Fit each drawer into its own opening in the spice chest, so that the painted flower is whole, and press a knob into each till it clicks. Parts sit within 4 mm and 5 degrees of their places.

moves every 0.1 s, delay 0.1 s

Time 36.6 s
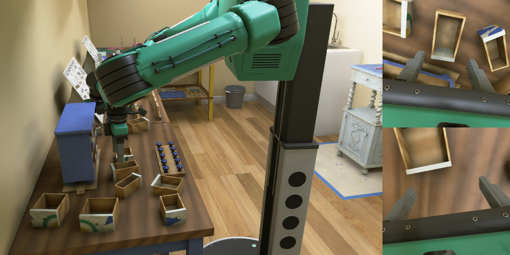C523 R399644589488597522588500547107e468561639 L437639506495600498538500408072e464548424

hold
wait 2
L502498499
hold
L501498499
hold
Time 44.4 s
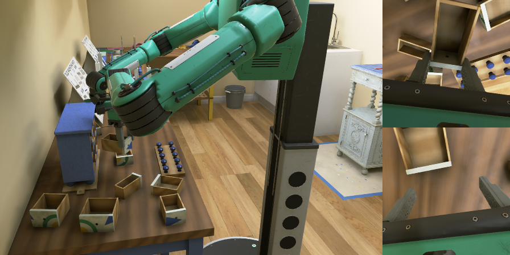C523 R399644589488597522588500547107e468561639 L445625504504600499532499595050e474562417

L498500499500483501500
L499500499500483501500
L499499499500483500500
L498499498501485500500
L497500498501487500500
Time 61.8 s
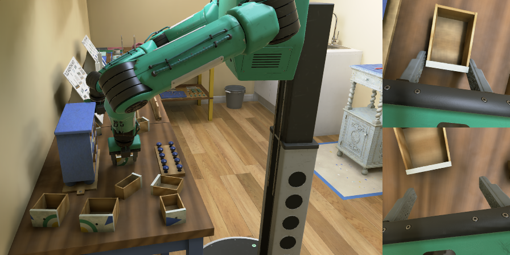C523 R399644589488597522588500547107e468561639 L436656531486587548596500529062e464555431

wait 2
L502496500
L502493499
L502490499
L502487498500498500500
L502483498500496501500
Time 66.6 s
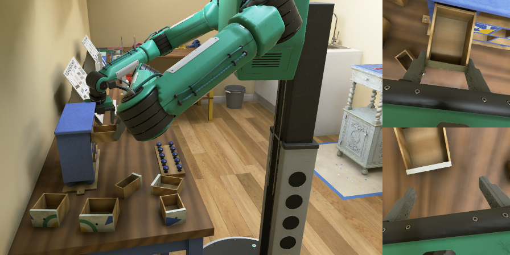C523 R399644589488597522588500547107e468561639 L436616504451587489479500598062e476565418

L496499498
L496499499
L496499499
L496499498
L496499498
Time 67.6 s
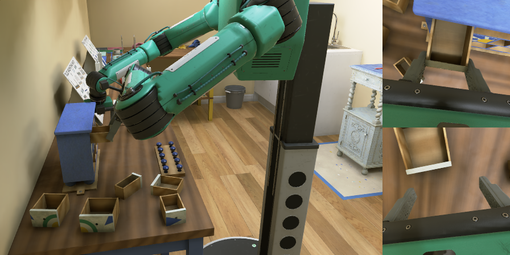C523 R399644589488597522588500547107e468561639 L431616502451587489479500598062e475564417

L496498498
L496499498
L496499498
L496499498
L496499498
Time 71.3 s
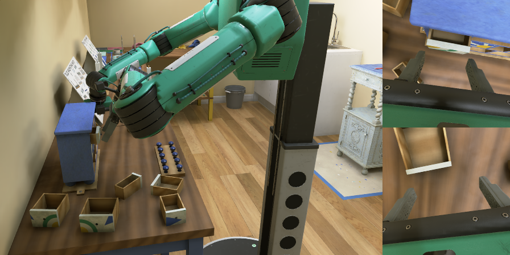C523 R399644589488597522588500547107e468561639 L428617502451587489479500598070e475563417

hold
hold
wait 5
L500499499
L498499499
L496499498
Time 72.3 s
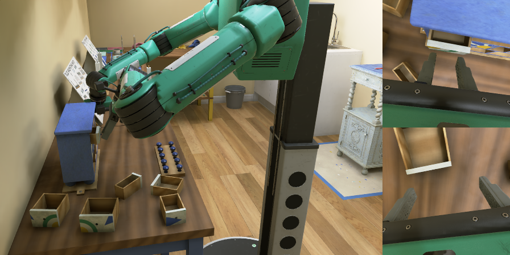C523 R399644589488597522588500547107e468561639 L427617502451587489479500598034e475563417

L496499498
L496499498
L496499499
L496499498
L496500498
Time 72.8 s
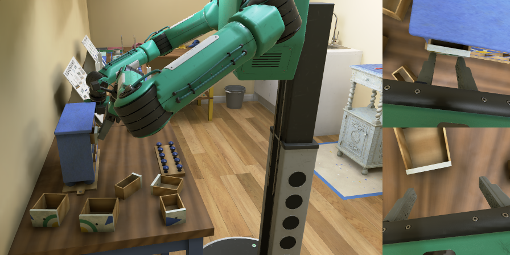C523 R399644589488597522588500547107e468561639 L424617501451587489479500598034e475563417

L496500498
L496499498
L496498498
L496498498
L496499499
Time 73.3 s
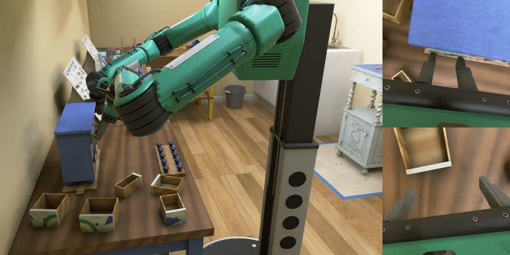C523 R399644589488597522588500547107e468561639 L422617500451587489479500598034e474562417

L497500499
L497499498
L497499498
L496499498
L497499499
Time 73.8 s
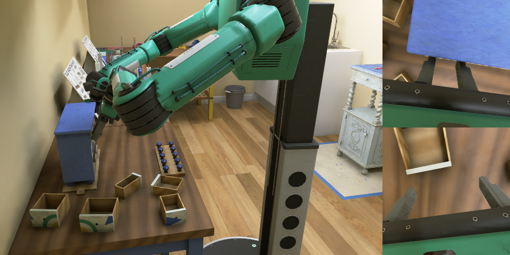C523 R399644589488597522588500547107e468561639 L419617500451587489479500598034e474562417

L501499500
L501499499
hold
hold
hold
hold
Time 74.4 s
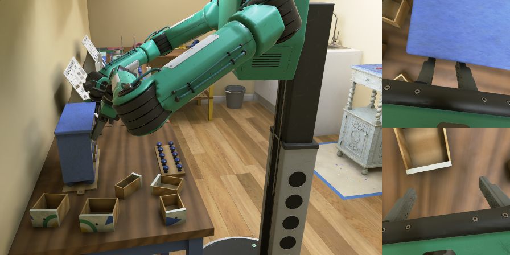C523 R399644589488597522588500547107e468561639 L419617500451587489479500598034e474562417

hold
L503499500
L506499501
L510499502
L513499502500500500504
L517500500500502500500
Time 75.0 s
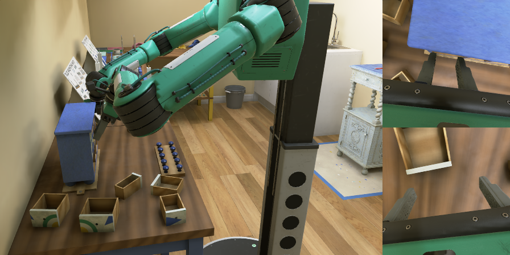C523 R399644589488597522588500547107e468561639 L422617500451587489479500598034e474562417

L520501497500504500500
L522503493500507500500
L523504490500509501504
L523504486501512501500
L524505482501514500505
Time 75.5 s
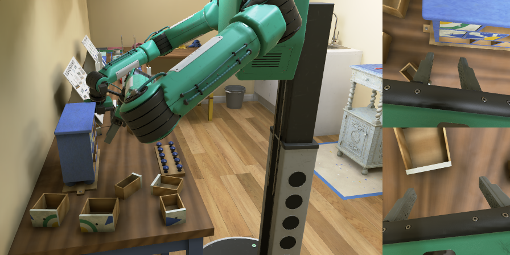C523 R399644589488597522588500547107e468561639 L432619497449586495491500600042e479563411

L523506479500516501500
L523506478500517501504e524485466
L524506477500517501500
L524505477501517500505
L524506478501517500500
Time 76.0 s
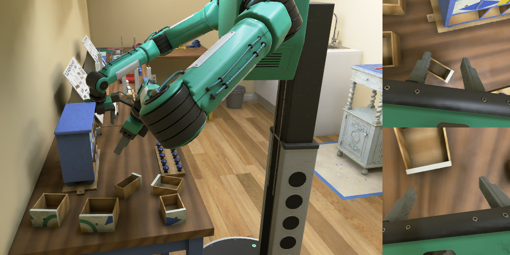C523 R399644589488597522588500547107e468561639 L445622486449585511521500598056e492557393

L524506478500516501505
L524506478500517501500
L523505478501517501504e529478476
L523505478501517501500
L523506478500517500505
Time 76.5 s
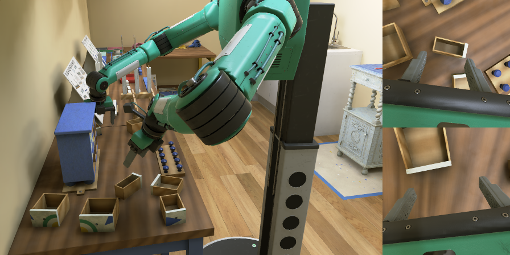C523 R399644589488597522588500547107e468561639 L457625473454584528551499586065e509548377

L524507478500517500500
L524507479500516501503
L524508479500516501500
L524510479501516500503
L523511479501516500500
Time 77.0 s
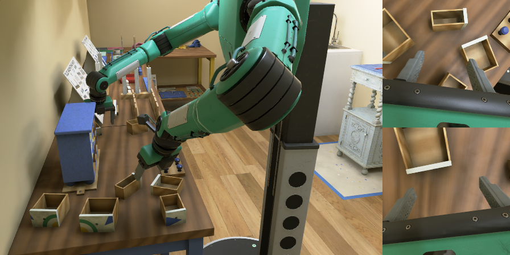C523 R399644589488597523588500547107e468561639 L470630461464584541575500566076e525537368

L524511480500515500500
L524512479499514500500
L524514479500514500503e513492497
L523513481500513500500e513495497
L522512483500512500500e510497498
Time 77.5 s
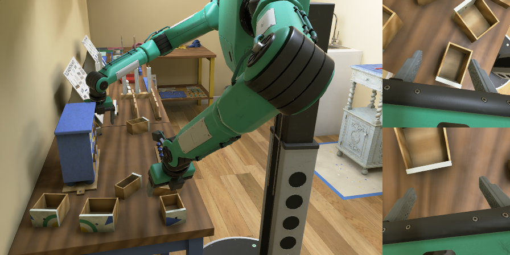C523 R399644589488597523588500547107e468561639 L482637449476584550590500544079e534529365

L517509487500510500500e508499499
L514507490500508500500e507500499
L510505494499506500500e504502500
L506503496499504500500
L504501498500502500500
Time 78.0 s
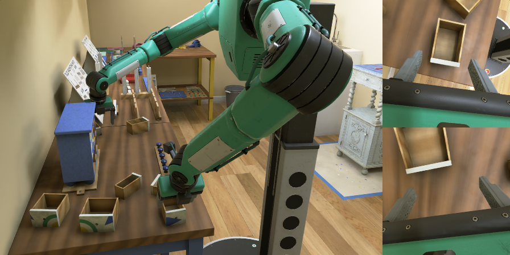C523 R399644589488597523588500547107e468561639 L489641443484584552596500530079e540529364

hold
hold
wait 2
L501499502
hold
hold
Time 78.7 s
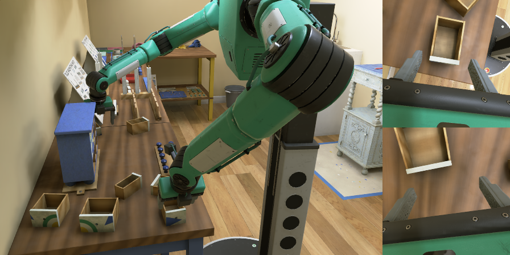C523 R399644589488597523588500547107e468561639 L489641443484584553596500529079e540529364

hold
R498500502501500501500
R495501504502500502500
R490503505504499502500
R486505508506499503500
R484506509507499504500
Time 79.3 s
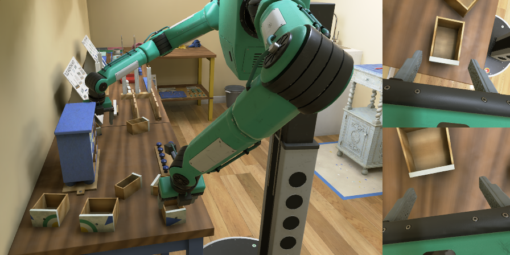C523 R396645590486596526588500548107e467561637 L489641443484584553596500529079e540529364

R484507509507499505500
R487509507506499504500
R491511506504500503500 L502499502
R495512505
R498512504
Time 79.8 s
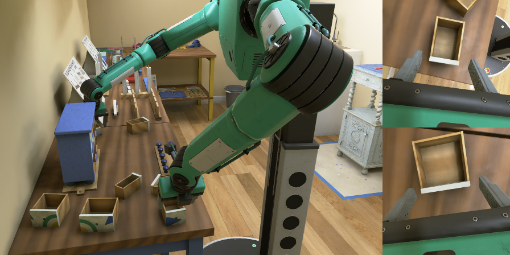C523 R388650594480591536587500549107e464563631 L489642443484584553596500528079e540529364

R500511503
R500510502
R500507502
R500503501
R501501501
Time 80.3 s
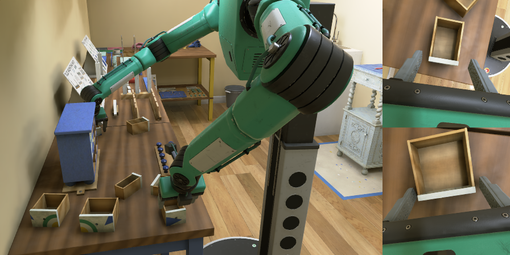C523 R387656595479591536587500549107e465566628 L490642443484584553596500529079e540529364

hold
hold
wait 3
R501499502
hold
R501499502
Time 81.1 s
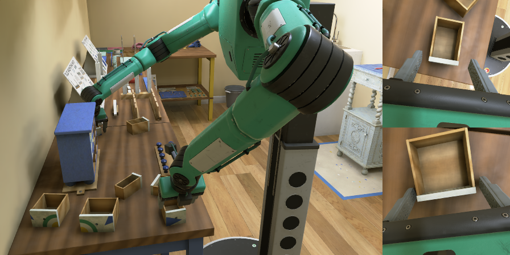C523 R387656595479591536587500549107e465566628 L490642443484584553596500529079e540529364

hold
hold
R501500500500500500469
hold
R501499501
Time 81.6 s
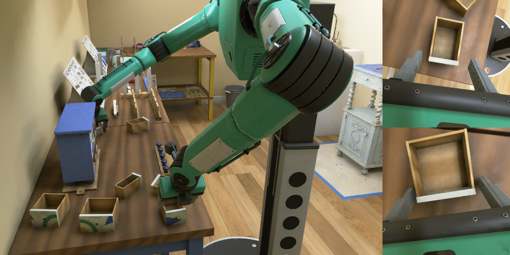C523 R387656596479591536587500549099e465566628 L490642443484584553596500529079e540529364

hold
hold
hold
R500496501
R500493500
R502490500
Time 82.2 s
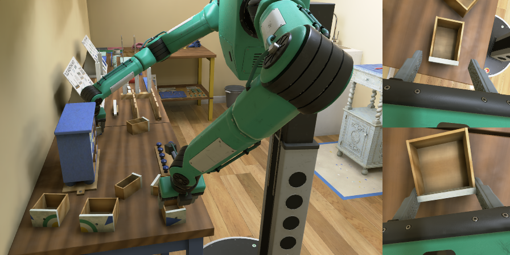C523 R387655596479591536587500549086e465566628 L490642443484584553596500529079e540529364

R504487500500499500500
R508483500500497500500
R513481500500496500500
R519479500500495500500
R524478500500494500500
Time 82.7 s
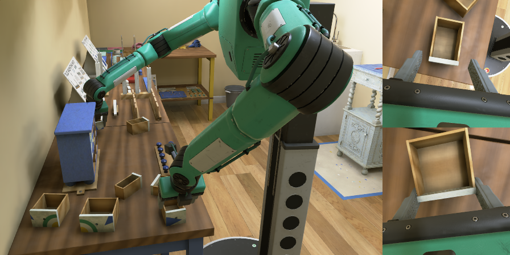C523 R391647595478591536585500553086e466563634 L490642443484584553596500529079e540529364

R530478499501492500500e509487524
R534479497501490500500e510486525
R535479494500488499500
R535481490500487499500
R532482484500486500500
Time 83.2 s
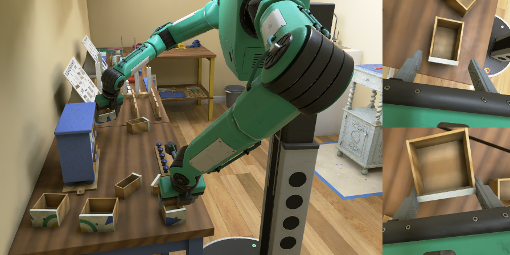C523 R408636593471591531574500568086e472556648 L490641443484584553596500529079e540529364

R530482480500485500500
R527482476500484499500
R525483472500484499500
R523484469500483500500
R522484468500483500500
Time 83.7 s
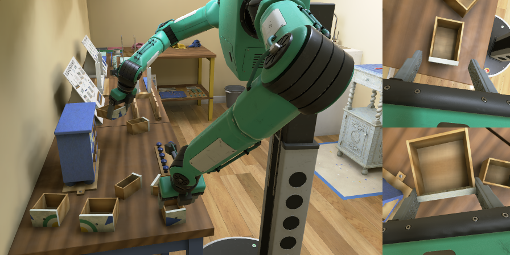C523 R421627581465591523553500584086e474553652 L490641443484584553596500529079e540529364

R521486468500483500500
R519487466500483500500
R517489464500484500500
R515491462500484500500
R512492459499484499500e483500476
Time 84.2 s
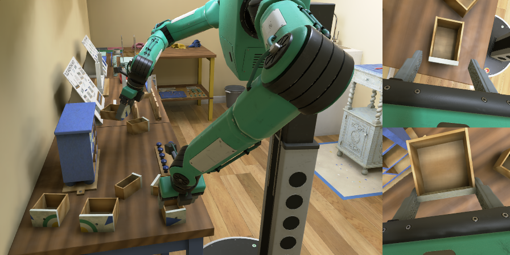C523 R432620560459591510521499598086e470553647 L490641443484584553596500529079e540529364

R509493457499485499500e482499473
R508494457500486500500
R508496458500486500500
R506497462499487500500
R503497468499489500500 L501499501
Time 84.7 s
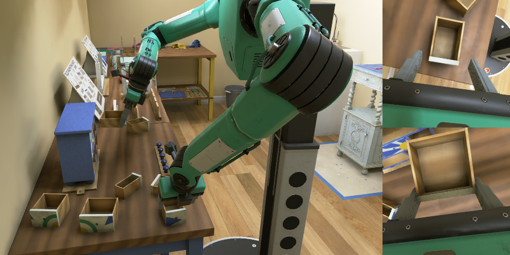C523 R436617537459591498493499600086e460554632 L490642443484584553596500529079e540529364

R501497475499492500500
R499497480500494500500
R498498486500495500500
R497499492
R498500497
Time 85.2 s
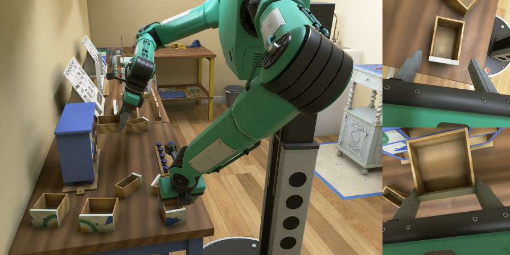C523 R436617525460591492480500598086e456554622 L490642443484584553596500529079e540529364

R499499500
R500499501
hold
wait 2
R499499501499499501500
R497498500
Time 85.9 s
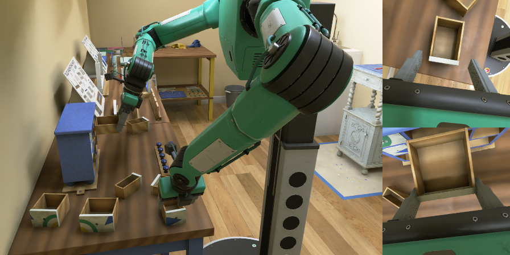C523 R435617524460591492480500598086e455554621 L490642443484584553596500529079e540529364

R497498501
R497499501
R497499500
R496499500
R496499500
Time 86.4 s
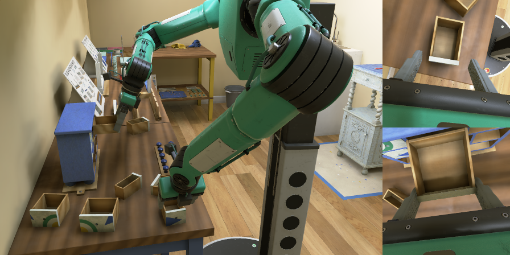C523 R433617524459591491480500598086e455553621 L490642443484584553596500529079e540529364

R496499500
R496498500
R496498500
R496499500
R496499500
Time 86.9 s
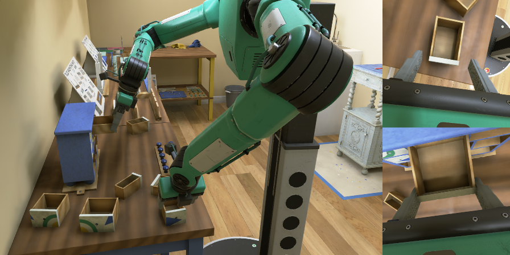C523 R430616523459591491480500598086e455553620 L490642443484584553596500529079e540529364

R496499500
R496499500
R496499500
R495499500
R496499500
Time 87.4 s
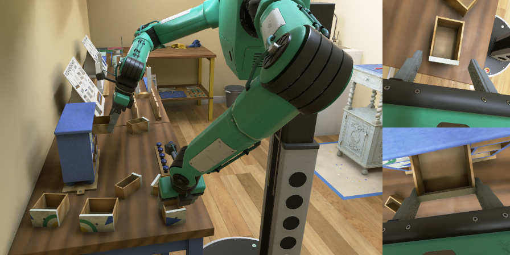C523 R427616523459591491480500598086e454553620 L490642443484584553596500529079e540529364

R497499500
R496499500
R496499499
R496499499
R496499500
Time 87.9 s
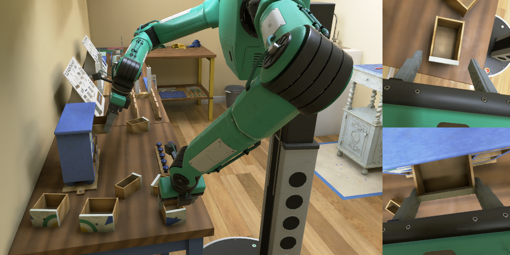C523 R424617522459591491480500598086e454552619 L490642443484584553596500529079e540529364

R496499500
R496499500
R496499500
R496499500
R496499500
